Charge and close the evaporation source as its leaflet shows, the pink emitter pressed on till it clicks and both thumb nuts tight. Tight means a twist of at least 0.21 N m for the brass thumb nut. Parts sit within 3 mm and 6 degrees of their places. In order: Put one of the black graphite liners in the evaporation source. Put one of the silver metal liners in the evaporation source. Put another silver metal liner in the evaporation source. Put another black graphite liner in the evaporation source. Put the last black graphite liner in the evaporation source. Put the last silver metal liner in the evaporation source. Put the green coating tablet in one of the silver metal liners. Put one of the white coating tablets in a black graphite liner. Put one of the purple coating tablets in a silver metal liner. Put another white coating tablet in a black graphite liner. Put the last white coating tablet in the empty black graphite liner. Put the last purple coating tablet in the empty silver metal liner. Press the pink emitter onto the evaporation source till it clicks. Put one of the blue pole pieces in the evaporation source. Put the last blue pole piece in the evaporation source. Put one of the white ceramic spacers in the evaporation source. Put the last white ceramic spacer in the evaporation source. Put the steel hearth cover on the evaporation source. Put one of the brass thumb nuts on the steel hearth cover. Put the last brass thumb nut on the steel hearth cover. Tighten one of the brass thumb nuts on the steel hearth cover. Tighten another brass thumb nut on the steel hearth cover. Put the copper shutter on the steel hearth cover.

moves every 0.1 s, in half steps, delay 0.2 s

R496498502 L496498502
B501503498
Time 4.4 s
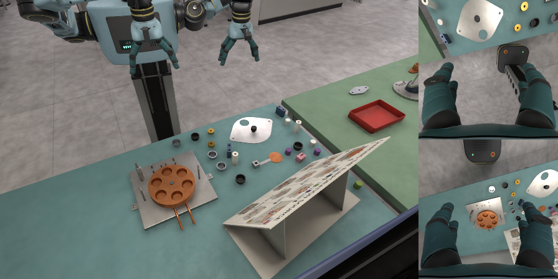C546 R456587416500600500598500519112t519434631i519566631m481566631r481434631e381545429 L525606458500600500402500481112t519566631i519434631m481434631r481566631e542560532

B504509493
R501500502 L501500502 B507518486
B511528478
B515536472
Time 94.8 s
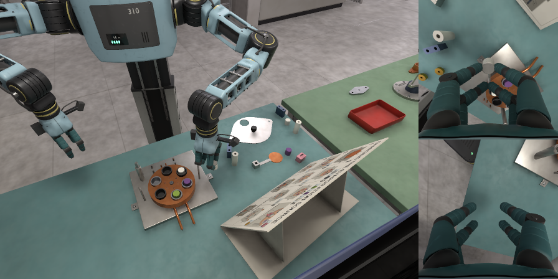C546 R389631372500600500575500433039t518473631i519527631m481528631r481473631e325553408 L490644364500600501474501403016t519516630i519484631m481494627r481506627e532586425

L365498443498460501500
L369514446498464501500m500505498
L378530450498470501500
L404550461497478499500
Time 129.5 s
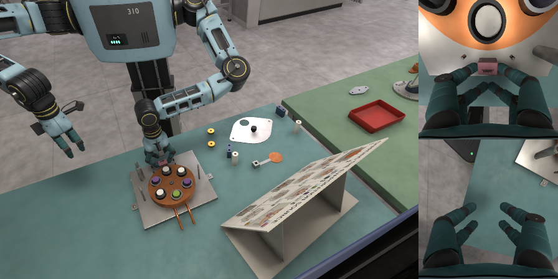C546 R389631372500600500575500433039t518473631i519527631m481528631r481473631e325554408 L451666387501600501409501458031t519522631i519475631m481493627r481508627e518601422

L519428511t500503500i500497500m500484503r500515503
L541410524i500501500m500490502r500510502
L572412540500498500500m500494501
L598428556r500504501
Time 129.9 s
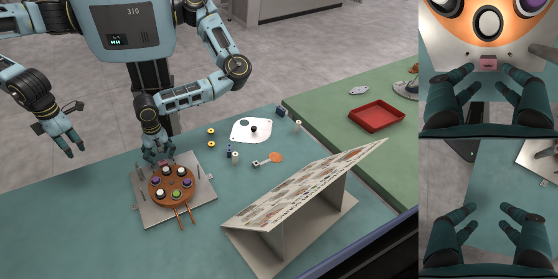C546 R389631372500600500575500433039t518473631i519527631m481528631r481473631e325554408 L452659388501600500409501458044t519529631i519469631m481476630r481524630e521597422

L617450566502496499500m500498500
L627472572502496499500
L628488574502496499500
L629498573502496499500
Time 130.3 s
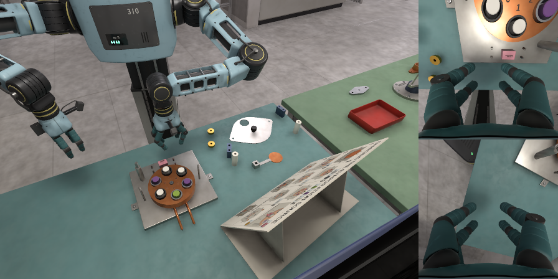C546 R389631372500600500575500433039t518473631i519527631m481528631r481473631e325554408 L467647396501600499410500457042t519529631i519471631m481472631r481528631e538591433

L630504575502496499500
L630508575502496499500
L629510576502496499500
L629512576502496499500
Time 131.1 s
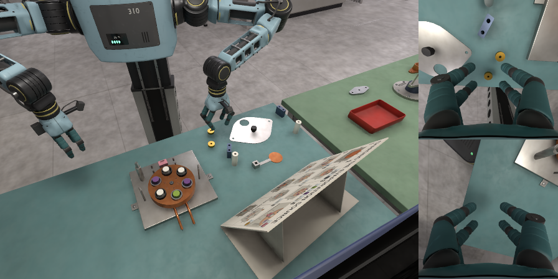C546 R389631372500600500575500433039t518473631i519527631m481528631r481473631e325554408 L509649420500600500412500453042t519529631i519471631m481472631r481529631e555566477

L629510573499496498500e470428591
L628510571499494498500
L627510572
L628510574
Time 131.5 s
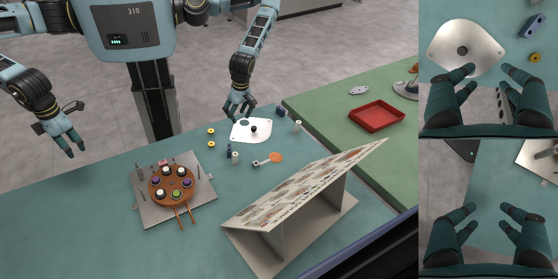C546 R389631372500600500575500433039t518473631i519527631m481528631r481473631e325554408 L530651431500600500413500451042t519529631i519471631m481472631r481529631e551553492

L628510574500496500500
L629510573499496498500e480480531
L628514574499494498500e486494525
L627518572
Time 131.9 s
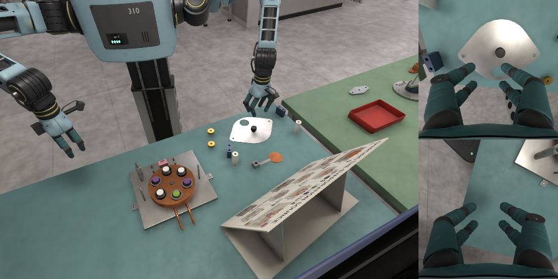C546 R389631372500600500575500433039t518473631i519527631m481528631r481473631e325554408 L553654444499600500414499448042t519529631i519471631m481472631r481529631e547546500

L612526566
L590536553
L560534534501500497500
L532522519
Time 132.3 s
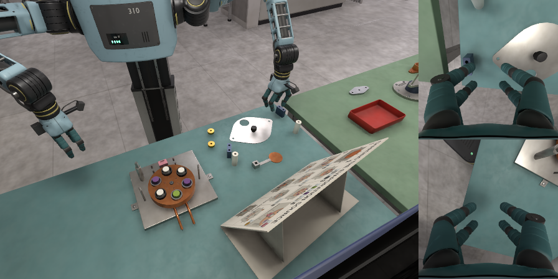C546 R390631373500600500575500433039t518473631i519527631m481528631r481473631e325554408 L571657454499600499415499447042t519529631i519471631m481472631r481529631e546548501

hold
hold
L497500504
hold
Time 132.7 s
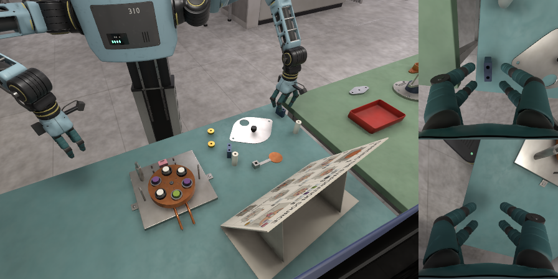C546 R390631372500600500575500433039t518473631i519527631m481528631r481473631e325554408 L577661457500600500415500447042t519529631i519471631m481472631r481529631e547549500

L496502502t500495500i500506500m500505500r500494500
L496520502500498500500t500489500i500512500m500511500r500488500
L496536500t500488500i500512500m500511500r500488500
L496534502t500489500i500512500m500511500r500488500
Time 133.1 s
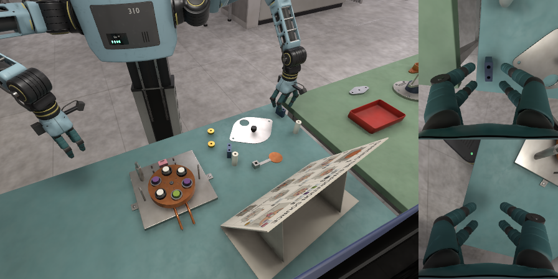C546 R390631372500600500575500433039t518473631i519527631m481528631r481473631e325554408 L576661457500600500415500447036t519526631i519473631m481474631r481526631e548550500

L498522501t500499500i500503499m500501500r500498499
L498508501t500495498i500509497m500508498r500491497
Lt500491497i500515494m500514495r500485494
Lt500487495i500519492m500519492r500481492
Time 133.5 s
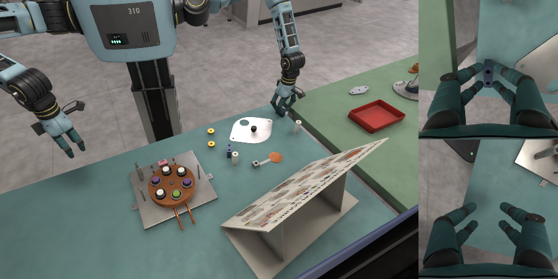C546 R390631372500600500575500433039t518473631i519527631m481528631r481473631e325554408 L576666457500600500416500446015t519516631i519484631m481483631r481516631e549552497

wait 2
Lt500490496
hold
L496496502
L494496501
hold
L496498502
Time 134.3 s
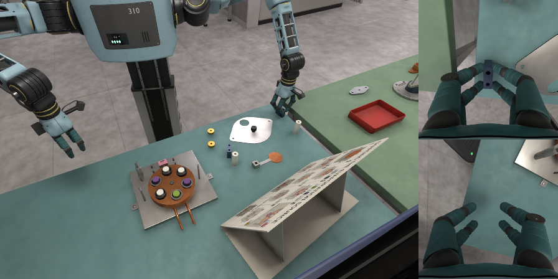C546 R390631372500600500575500433039t518473631i519527631m481528631r481473631e325554408 L576667457500600500416500446011t519513630i519487630m481486630r481513630e549552497

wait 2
L493474499
L482454491
L453440474e481472525
L424440456500502500500e485476519
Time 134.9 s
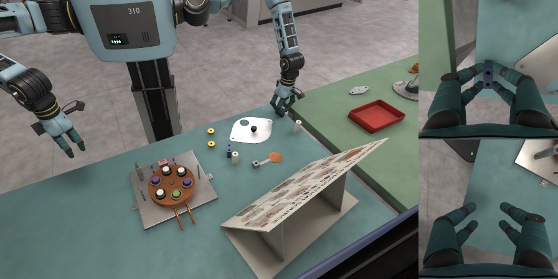C546 R390631372500600500575500433039t518473631i519527631m481528631r481473631e325554408 L575664456500600500416500446011t519513630i519487630m481486630r481513630e548550498

L398450440
L384466431500504500500
L378480428
L375490427499504503500
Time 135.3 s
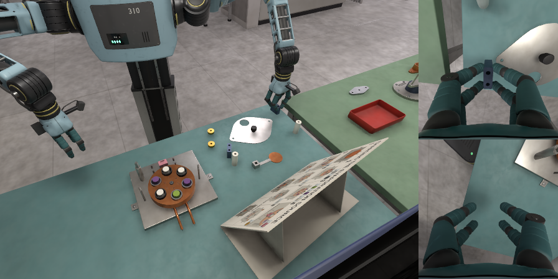C546 R389631373500600500575500433039t518473631i519527631m481528631r481473631e325553408 L563656449501600500415501447011t519513630i519487630m481486630r481513630e547547500

L375494427499504503500
L372494426498504501500
L372494426498504501500
L372494426498504501500
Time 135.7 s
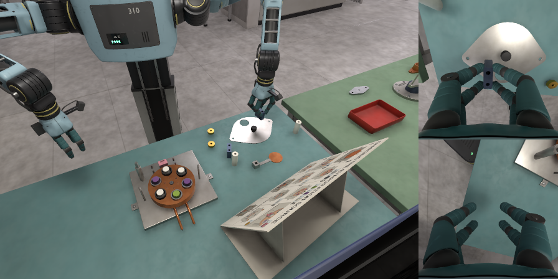C546 R390631372500600500575500433039t518473631i519527631m481528631r481473631e325553408 L544655437500600501414500449011t519513630i519487630m481486630r481513630e551551493

L372496426500504500500
L372496426
L374496425498504501500
L374494425
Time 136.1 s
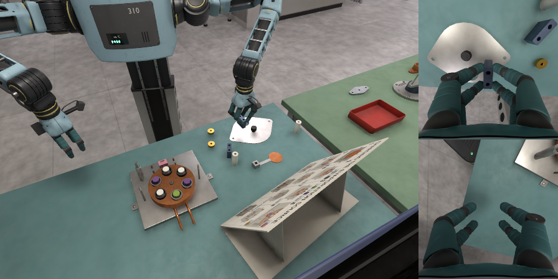C546 R390631372500600500575500433039t518473631i519527631m481528631r481473631e325553408 L523654425500600501413501451011t519513630i519487630m481486630r481513630e555563480

L372494426498504501500
L372494426498504501500e467588369
L372494426498504501500e455578368
L372494426498504501500
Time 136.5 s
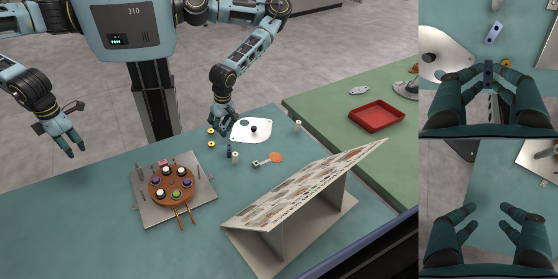C546 R390631372500600500575500433039t518473631i519527631m481528631r481473631e325553408 L503654412500600501412500452011t519513630i519487630m481486630r481513630e553578461

L373496428498506501500
L373498428
L379502429498504501500
L386508435
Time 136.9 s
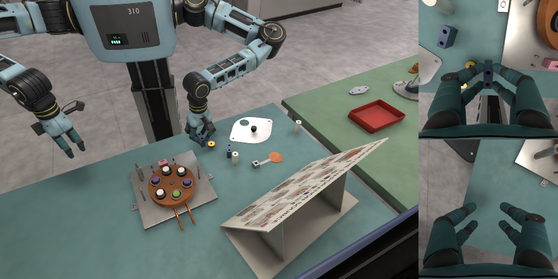C546 R389631372500600500575500433039t518473631i519527631m481528631r481473631e325554408 L483654399500600501411500454011t519513630i519487630m481486630r481513630e543589441

L409518450
L435526466498502501500
L463522481
hold
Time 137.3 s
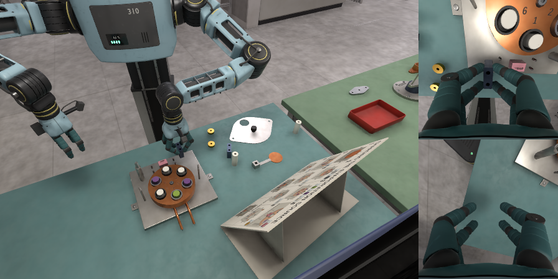C546 R389631372500600500575500433039t518473631i519527631m481528631r481473631e325554408 L466656389500600501410501456011t519513630i519487630m481486630r481513630e530595428

hold
hold
hold
hold
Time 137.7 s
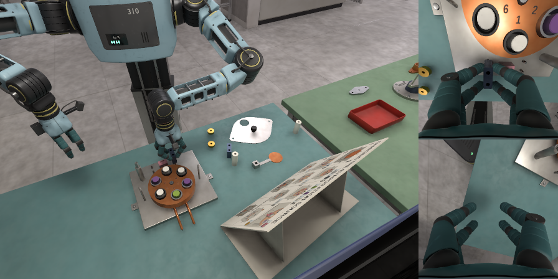C546 R389631372500600500575500433039t518473631i519527631m481528631r481473631e325554408 L462658387500600500410500456011t519513630i519487630m481486630r481513630e528596426

hold
L504498503
hold
L504500503
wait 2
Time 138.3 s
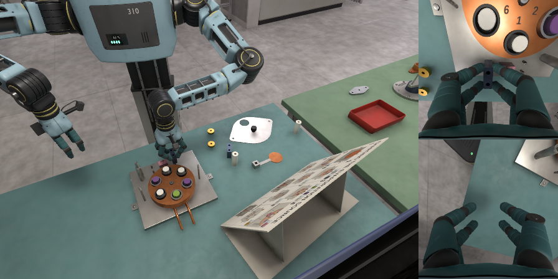C546 R389631372500600500575500433039t518473631i519527631m481528631r481473631e325554408 L463658387500600500410500456011t519513630i519487630m481486630r481513630e528596427

hold
L499498503499500498500
L499500503
L498502501501500497500
L498506501
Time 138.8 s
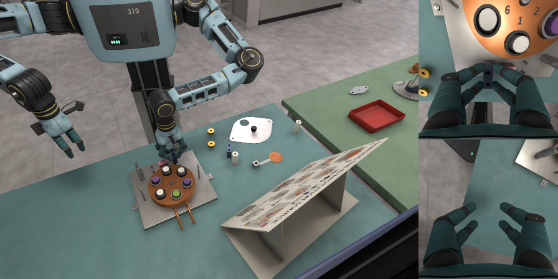C546 R389631372500600500575500433039t518473631i519527631m481528631r481473631e325554408 L463659387500600500410500456011t519513630i519487630m481486630r481513630e528596427

L501508502
L501510502
L501512502
L499512503
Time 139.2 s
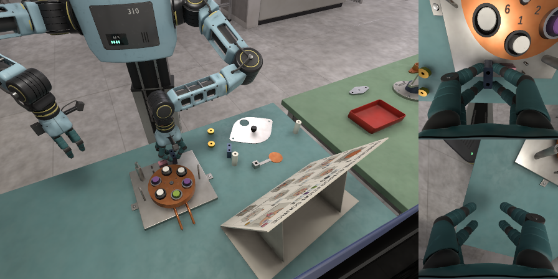C546 R389631372500600500575500433039t518473631i519527631m481528631r481473631e325554408 L463660387501600501410501456011t519513630i519487630m481486630r481513630e527597426

L499512503
L499512503
L501510502
L501506502
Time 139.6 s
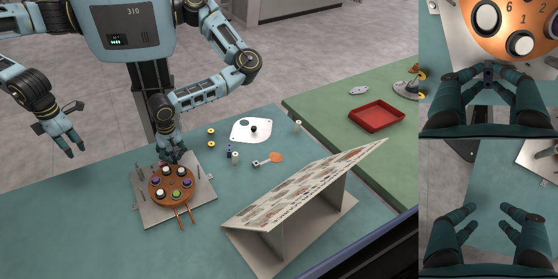C546 R389631372500600500575500433039t518473631i519527631m481528631r481473631e325554408 L463662387501600501410501456011t519513630i519487630m481486630r481513630e527598426

hold
hold
Lt500492497i500513495m500513495r500487495
Lt500497499i500505498m500504498r500496498
Lt500501500i500499500m500499500r500501500
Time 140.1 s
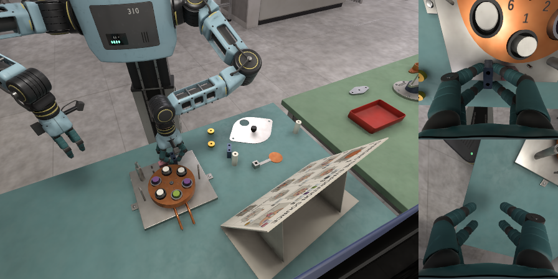C546 R389631372500600500575500433039t518473631i519527631m481528631r481473631e325554408 L463663387501600501410501456013t519514630i519486630m481485630r481514630e527598427

L499496503t500503500i500497500m500497500r500503500
L502474504t500505500i500495500m500495500r500505500
L509450504500502500500t500511500i500490500m500490500r500511500
L534432514500510500500t500509501m500492501r500509501
L564428524500518500500t500505501
L593446533500528500500
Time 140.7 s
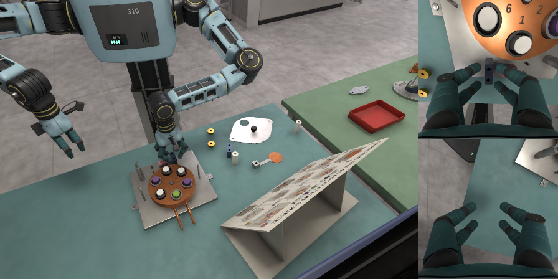C546 R389631372500600500575500433039t518473631i519527631m481528631r481473631e325554408 L464657388501600500409501458031t519524630i519477631m481477631r481522630e529595427

L614468538500532500500r500502500
L625492542502534499500i500499501
L628508545502536499500
L626518545502536499500
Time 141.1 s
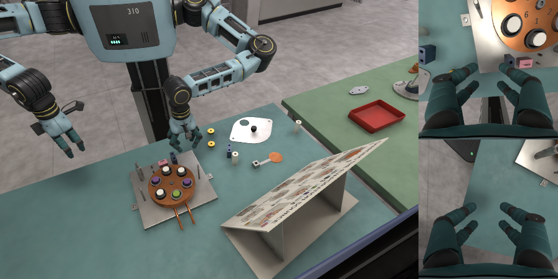C546 R389631372500600500575500433039t518473631i519527631m481528631r481473631e325554408 L480651393501600500404501473034t519525631i519475631m481475631r481525631e542588438

L626522544502536499500
L623528543500536500500
L618534541500534500500
L596540534500528500500
